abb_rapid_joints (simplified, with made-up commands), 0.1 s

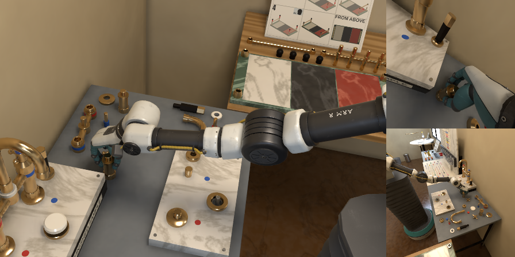R joints 44 20 31 8 -41 12, 603 -487 55, 0 0 -100, 90 -43 0, 23, tips 15 24 124, 24 61 126, 6 62 125, -10 41 58, -21 40 52. Torso joints 453. Base. Camera 504 299 938, -12 -72 -69, -99 9 8
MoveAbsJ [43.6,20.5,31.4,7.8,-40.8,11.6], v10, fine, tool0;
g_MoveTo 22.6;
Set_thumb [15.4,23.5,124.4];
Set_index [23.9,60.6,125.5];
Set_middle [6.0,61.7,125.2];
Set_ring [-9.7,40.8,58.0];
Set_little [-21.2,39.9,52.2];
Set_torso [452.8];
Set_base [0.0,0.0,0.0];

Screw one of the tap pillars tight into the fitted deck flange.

MoveAbsJ [41.8,20.8,36.2,7.9,-43.9,12.4], v200, fine, tool0;
g_MoveTo 7.7;
Set_thumb [16.4,37.7,121.2];
Set_index [22.9,52.9,123.0];
Set_middle [6.3,54.0,122.2];
Set_ring [-9.7,41.7,56.2];
Set_little [-21.0,40.3,51.7];
Set_base [0.1,-0.1,0.0];
